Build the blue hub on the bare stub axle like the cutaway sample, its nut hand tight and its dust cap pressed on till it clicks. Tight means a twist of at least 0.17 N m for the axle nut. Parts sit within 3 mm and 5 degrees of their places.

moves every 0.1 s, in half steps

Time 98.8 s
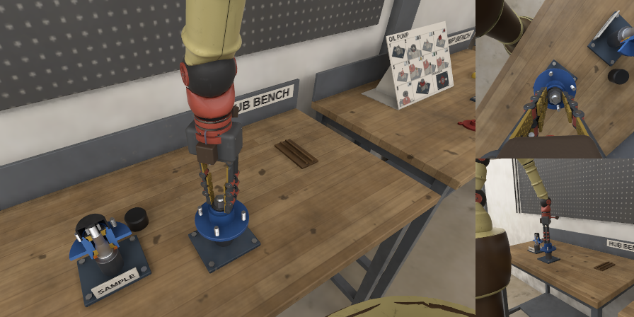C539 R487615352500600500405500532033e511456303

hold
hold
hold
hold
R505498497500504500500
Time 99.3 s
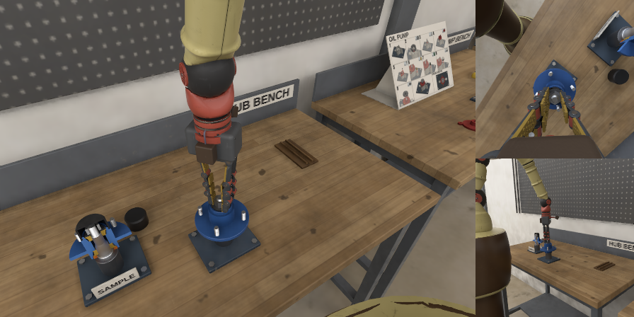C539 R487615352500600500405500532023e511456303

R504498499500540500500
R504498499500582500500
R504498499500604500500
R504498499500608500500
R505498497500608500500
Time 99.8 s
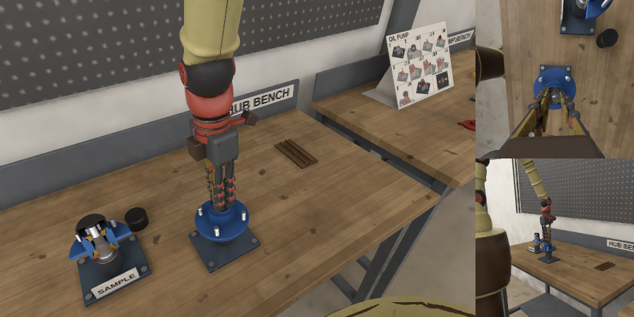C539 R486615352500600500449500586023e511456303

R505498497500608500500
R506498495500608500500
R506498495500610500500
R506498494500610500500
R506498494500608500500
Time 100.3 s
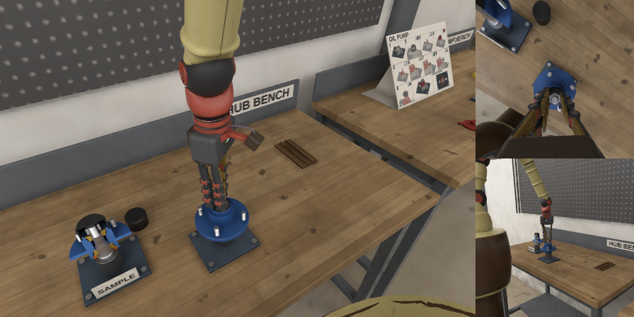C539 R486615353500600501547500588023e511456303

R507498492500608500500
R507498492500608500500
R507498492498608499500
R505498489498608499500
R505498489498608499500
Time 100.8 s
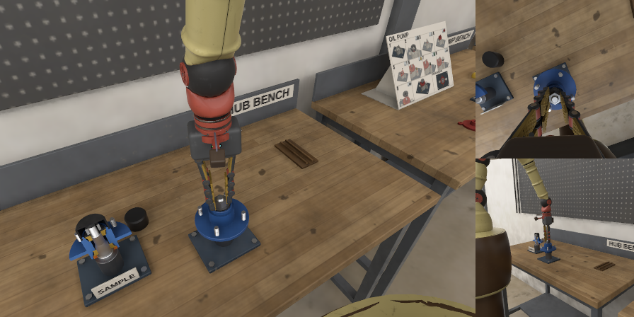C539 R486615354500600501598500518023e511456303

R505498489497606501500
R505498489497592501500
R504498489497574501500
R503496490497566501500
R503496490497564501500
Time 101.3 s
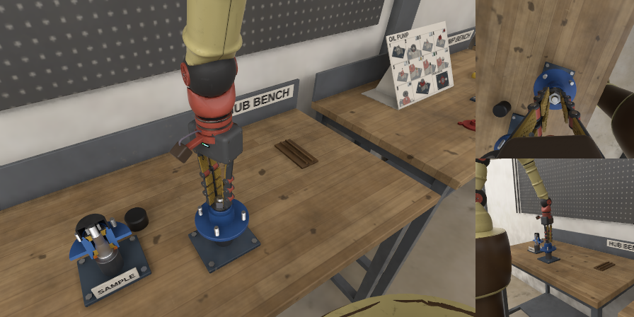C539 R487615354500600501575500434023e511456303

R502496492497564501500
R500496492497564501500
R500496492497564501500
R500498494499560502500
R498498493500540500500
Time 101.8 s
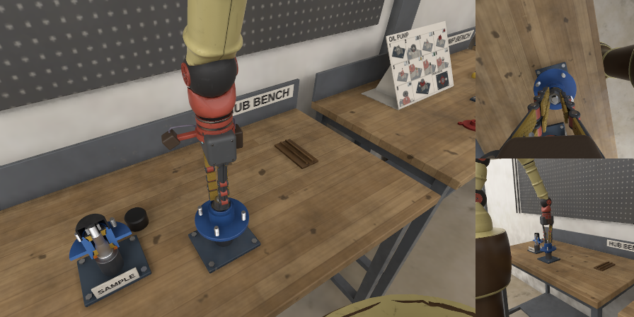C539 R487615354500600500532500405023e511456303

R498498493498518499500
hold
hold
R501498498500500500500
hold
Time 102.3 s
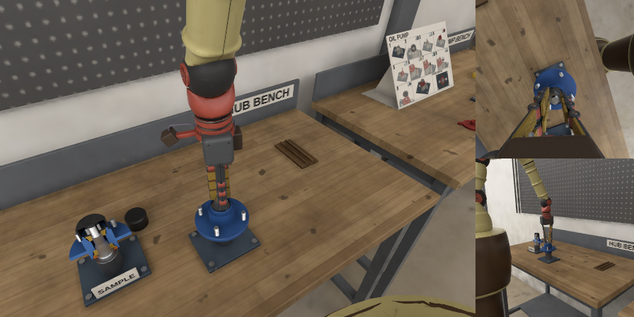C539 R487615354501600500520500402023e511456303

hold
hold
R503498499
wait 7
R503496499500500500517
hold
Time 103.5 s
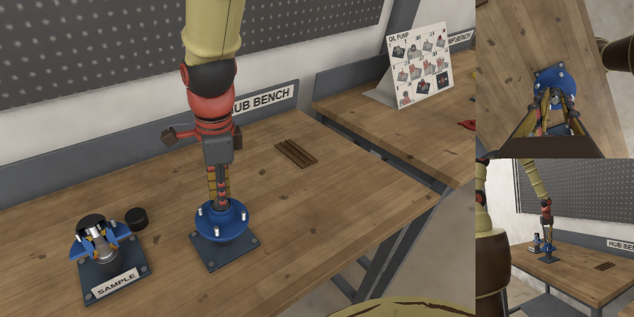C539 R487615354501600500520500402023e511456303

hold
hold
hold
hold
hold
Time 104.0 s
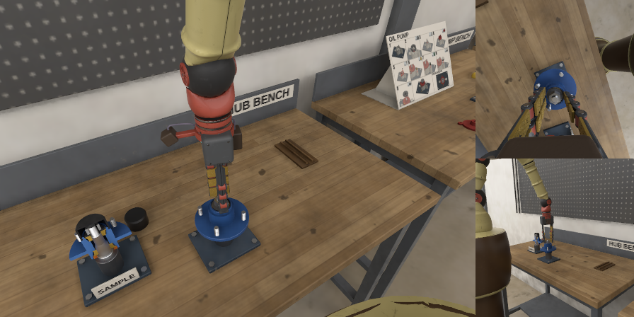C539 R487615354501600500520500402040e511456303

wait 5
R503498497499502502500
hold
hold
hold
R499478496500500500540
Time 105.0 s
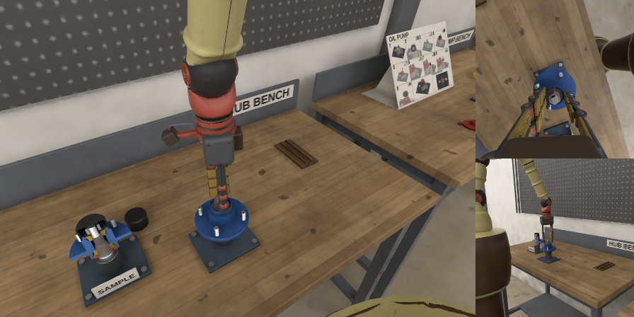C539 R488615354500600500520500402040e511456303

R495460494500500500540
R479456500500498500540
R458466506500492500540
R429488520500482500540
R409510528497474501500
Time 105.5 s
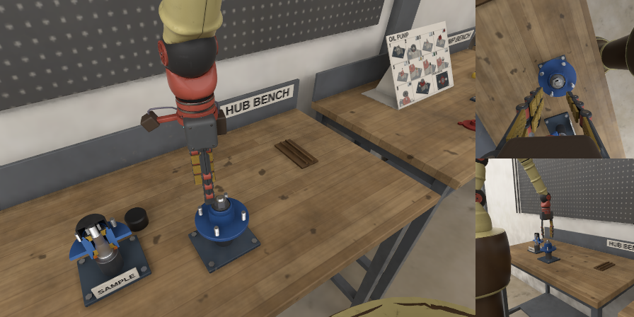C539 R478608355501600500526500403056e508453300

R401526530499464502500
R402532524501456503500
R405534516501450503500
R407536517501450503500
R408540519501452503500
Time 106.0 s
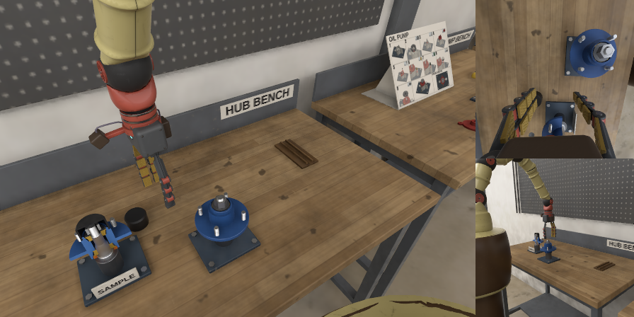C539 R453616361501600500559499419082e491466307

R411546522499456502500
R420550527501466503500
R432554523501474503500
R453550515501484503500
R475544507
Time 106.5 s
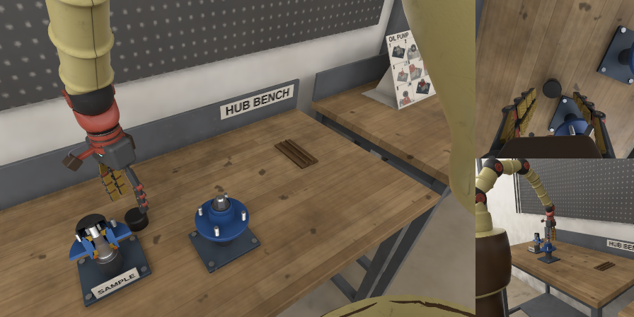C539 R429632367502600499582498444082e477484314

R492530504
R502516501
R504506499
hold
hold
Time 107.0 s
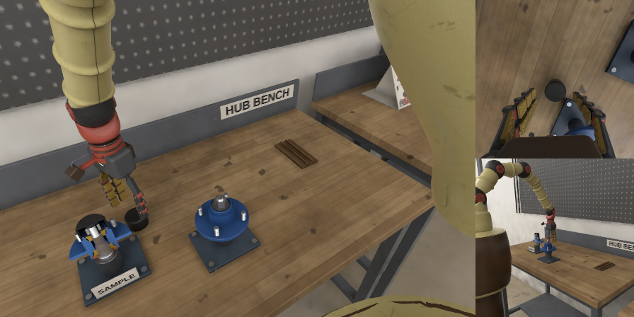C539 R428637368501600500583499444082e476488315

hold
R505508497500518500488
R507518498500534500500
R507530498500526500500
R504534501501510503500
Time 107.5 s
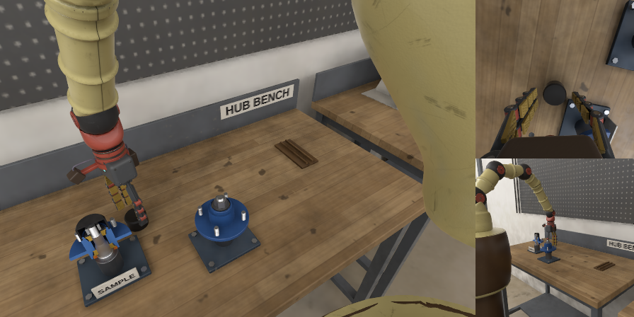C539 R429641368501600500572499431078e475491316

R503530499
R503518497502500501473
R503506497
hold
hold
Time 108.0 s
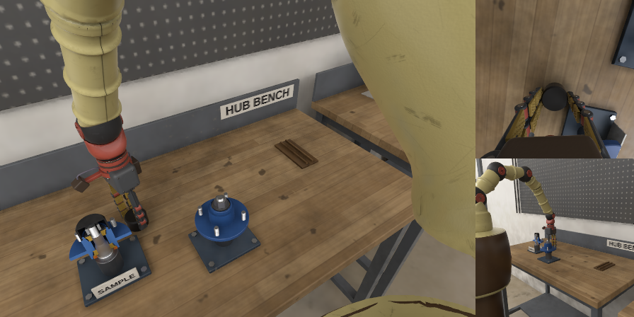C539 R429647368501600500572500430055e474495317

hold
hold
hold
hold
R503476497
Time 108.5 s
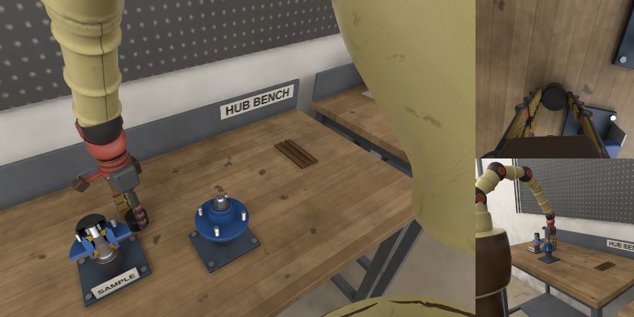C539 R429647368501600500572500430054e474495317

R508452494
R526428491
R547418485
R562416484
R571420482
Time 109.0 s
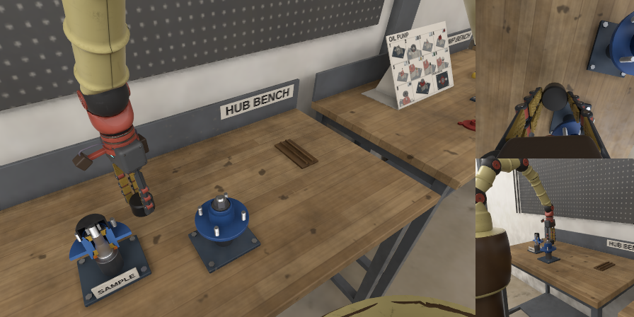C539 R439627365500600501572501430054e482478312

R579426483
R583428484
R586432479
R588438473
R593444471
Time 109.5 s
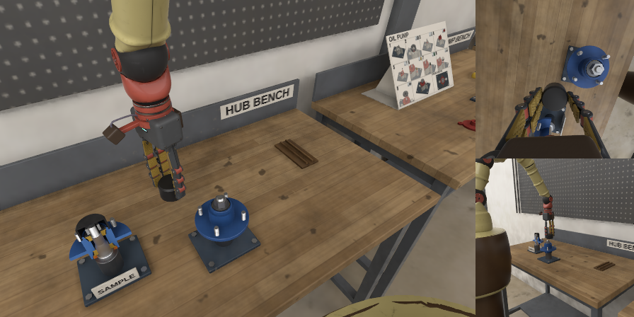C539 R462610360499600501572501430054e499460304

R595450471
R596458474
R594468475
R577488480
R555512486
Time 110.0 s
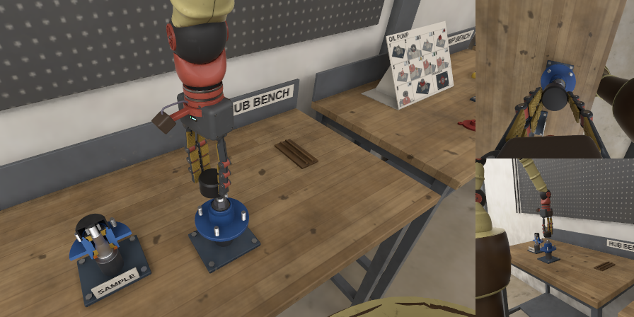C539 R485603354500600501572501430054e513449296

R530530493
R509536497
R503530499
R503520499
R504506499
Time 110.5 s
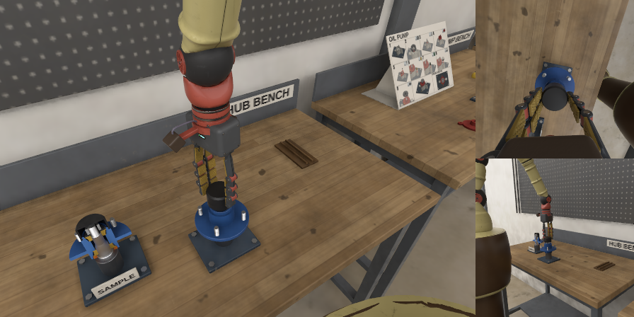C539 R486611353501600500572500430054e512453300

hold
hold
hold
R501504498
R501512498
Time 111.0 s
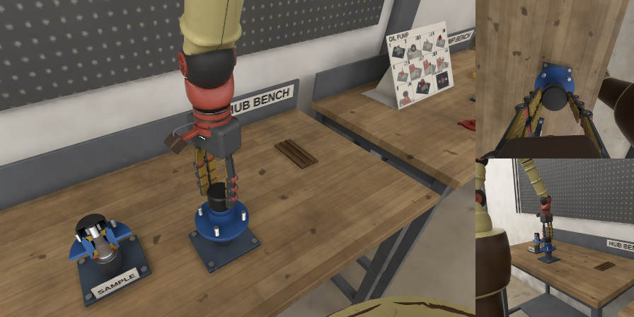C539 R487612353501600500572500430054e512454301

R503514499
R505510497
R505504497
hold
hold
R503502497
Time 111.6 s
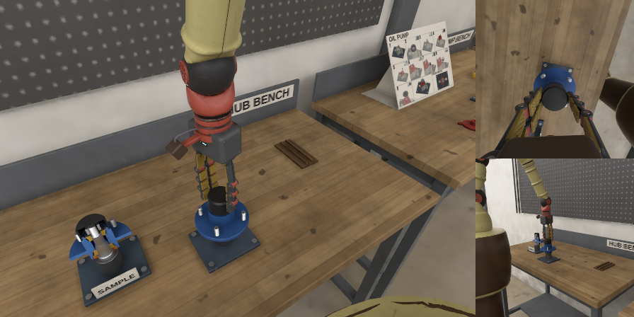C539 R487614353500600500572500430054e512455302

R503506497
R503508497
R503508497
R503510497
R503512497
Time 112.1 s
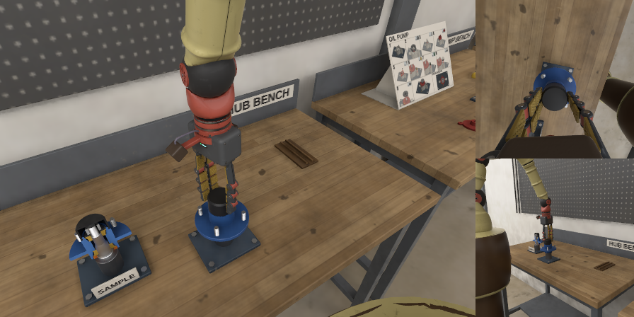C539 R487615353500600501572500430054e511456303

hold
hold
R504504495
R504500495
R504496495
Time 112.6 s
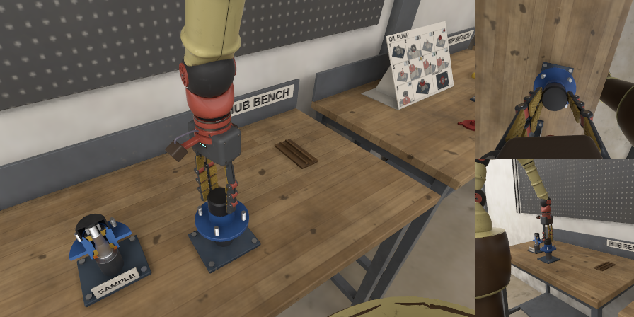C539 R487615353501600500572500430054e511456303

R501494496
hold
hold
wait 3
R503496499
hold
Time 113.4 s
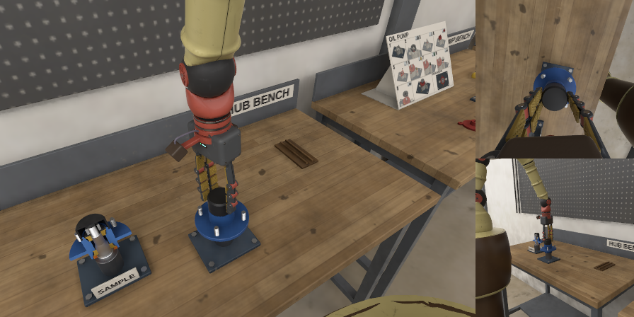C539 R487615353501600500572500430054e511456303

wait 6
R503498499500500500521
hold
hold
hold
R503496499
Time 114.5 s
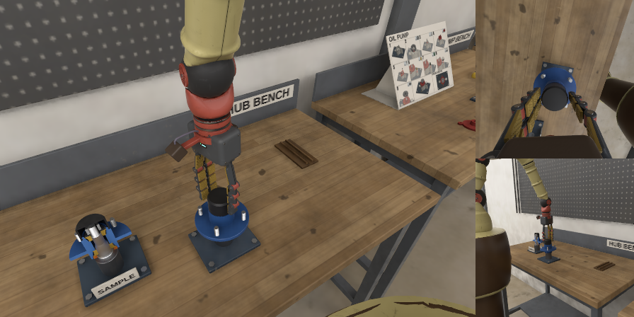C539 R486615353501600500572500430067e511456303

hold
hold
hold
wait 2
R503478497
R501458496
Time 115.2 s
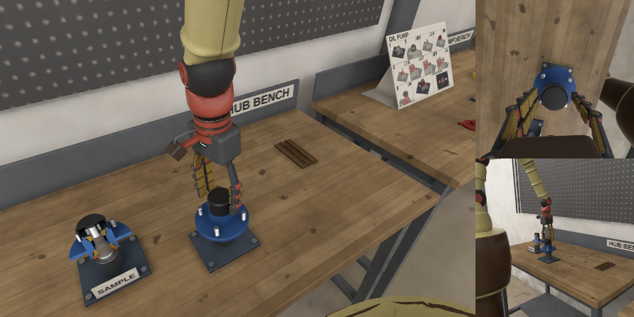C539 R487614353501600500572500430075e512455302

R499438497499500502500
R502426494
R508422480
R516428461
R522440448
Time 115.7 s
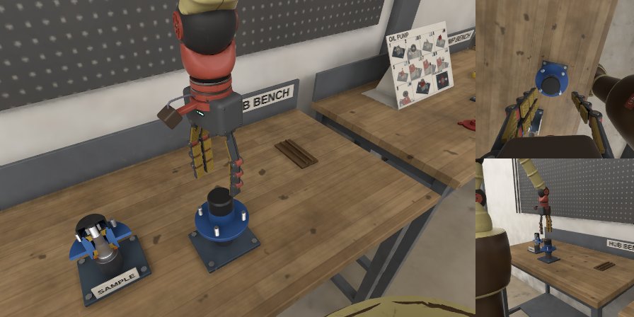C539 R488596349500600500572500430075e518444289

R526452445
R523468453
R519478466
R515486479
R511490487
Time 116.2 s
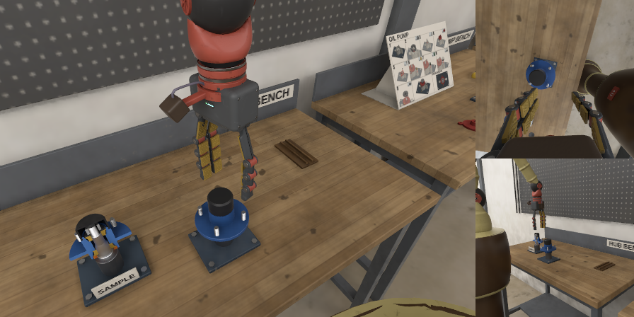C539 R493588338500600500572500430075e524438277

R507494492
hold
hold
hold
hold
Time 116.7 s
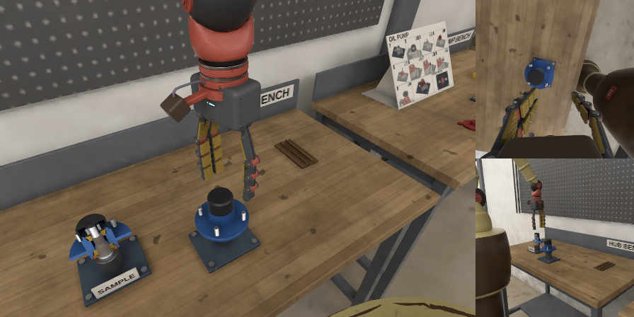C539 R493587337500600500572500430075e524437276

hold
hold
hold
hold
hold
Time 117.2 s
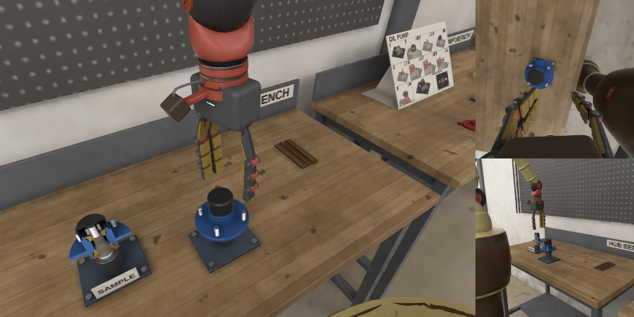C539 R493587337500600500572500430075e524437276

done
